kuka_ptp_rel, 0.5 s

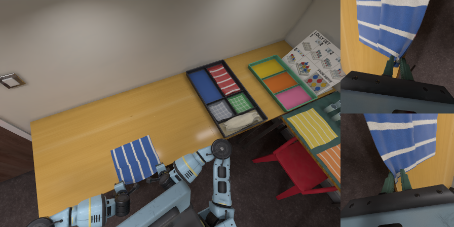R joints 144 32 -112 138 -120 80 20, 450 -114 846, 56 0 -83, 83 0 56, 18. L joints 144 32 -112 139 -120 80 21, 448 117 845, 56 0 -83, -83 0 -56, 18. Torso joints 295. Base. Camera 258 -51 1943, 41 -22 -89, -40 -91 4

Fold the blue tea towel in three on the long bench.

R: PTP_REL {A1 -0.44, A2 -0.13, A3 -0.19, A4 1.08, A5 -0.75, A6 0.58, A7 1.14}
R: GRIP(5.7)
L: PTP_REL {A1 -0.64, A2 -0.24, A3 -0.27, A4 1.01, A5 -0.98, A6 0.54, A7 1.31}
L: GRIP(5.1)
